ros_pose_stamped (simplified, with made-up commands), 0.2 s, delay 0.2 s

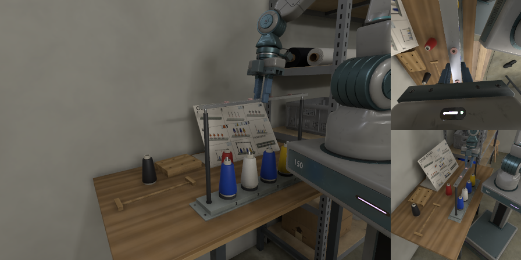R 194 -236 318, 16 6 -98, -31 95 0, 23. Base. Camera 534 409 392, -18 -96 -23, -98 20 -5
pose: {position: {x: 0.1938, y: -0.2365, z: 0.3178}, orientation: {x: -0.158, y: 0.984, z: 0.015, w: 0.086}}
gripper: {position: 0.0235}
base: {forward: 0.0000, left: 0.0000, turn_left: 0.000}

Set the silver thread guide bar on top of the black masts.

pose: {position: {x: 0.1926, y: -0.2365, z: 0.3050}, orientation: {x: -0.158, y: 0.984, z: 0.014, w: 0.084}}
gripper: {position: 0.0004}
